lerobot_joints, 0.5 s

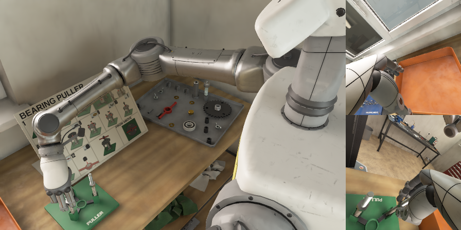R joints 79 25 -83 77 124 -62 -79, 580 61 107, -1 4 -100, -66 75 4, 12, tips 16 34 134, 26 62 135, 6 63 135, -11 47 60. L joints 34 62 -12 127 53 -99 51, 596 375 341, 0 0 -100, -99 -11 0, 104, tips 9 10 133, 25 -112 135, 6 -113 135, -11 -113 131. Torso joints 788. Base. Camera 88 408 854, 33 -70 -63, -91 -42 0
{"right_j1.pos": 78.8, "right_j2.pos": 25.0, "right_j3.pos": -83.4, "right_j4.pos": 77.1, "right_j5.pos": 123.6, "right_j6.pos": -62.2, "right_j7.pos": -78.9, "right_grip.pos": 12, "right_thumb_x.pos": 15.9, "right_thumb_y.pos": 34.2, "right_thumb_z.pos": 133.6, "right_index_x.pos": 26.3, "right_index_y.pos": 62.5, "right_index_z.pos": 135.4, "right_middle_x.pos": 6.4, "right_middle_y.pos": 62.9, "right_middle_z.pos": 135.3, "right_ring_x.pos": -10.7, "right_ring_y.pos": 47.1, "right_ring_z.pos": 60.2, "left_j1.pos": 33.8, "left_j2.pos": 62.2, "left_j3.pos": -12.1, "left_j4.pos": 127.0, "left_j5.pos": 52.7, "left_j6.pos": -99.3, "left_j7.pos": 51.3, "left_grip.pos": 100, "left_thumb_x.pos": 8.8, "left_thumb_y.pos": 9.9, "left_thumb_z.pos": 133.1, "left_index_x.pos": 24.9, "left_index_y.pos": -112.5, "left_index_z.pos": 134.8, "left_middle_x.pos": 6.5, "left_middle_y.pos": -112.6, "left_middle_z.pos": 135.3, "left_ring_x.pos": -11.4, "left_ring_y.pos": -113.3, "left_ring_z.pos": 131.3, "t1.pos": 787.7, "forward.pos": 0.0, "left.pos": 0.0, "turn_left.pos": 0.0}

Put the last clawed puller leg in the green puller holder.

{"right_j1.pos": 79.3, "right_j2.pos": 25.6, "right_j3.pos": -83.0, "right_j4.pos": 78.0, "right_j5.pos": 123.8, "right_j6.pos": -62.4, "right_j7.pos": -78.2, "right_grip.pos": 22, "right_thumb_x.pos": 14.7, "right_thumb_y.pos": 27.9, "right_thumb_z.pos": 133.8, "right_index_x.pos": 26.4, "right_index_y.pos": 70.8, "right_index_z.pos": 135.4, "right_middle_x.pos": 6.6, "right_middle_y.pos": 71.1, "right_middle_z.pos": 135.4, "right_ring_x.pos": -10.7, "right_ring_y.pos": 46.1, "right_ring_z.pos": 62.2, "left_j1.pos": 33.8, "left_j2.pos": 62.2, "left_j3.pos": -12.1, "left_j4.pos": 127.1, "left_j5.pos": 52.7, "left_j6.pos": -99.3, "left_j7.pos": 51.3, "left_grip.pos": 100, "left_thumb_x.pos": 8.8, "left_thumb_y.pos": 9.9, "left_thumb_z.pos": 133.1, "left_index_x.pos": 24.9, "left_index_y.pos": -112.4, "left_index_z.pos": 134.9, "left_middle_x.pos": 6.5, "left_middle_y.pos": -112.6, "left_middle_z.pos": 135.3, "left_ring_x.pos": -11.4, "left_ring_y.pos": -113.3, "left_ring_z.pos": 131.3, "t1.pos": 787.8, "forward.pos": 0.1, "left.pos": -0.2, "turn_left.pos": 0.0}
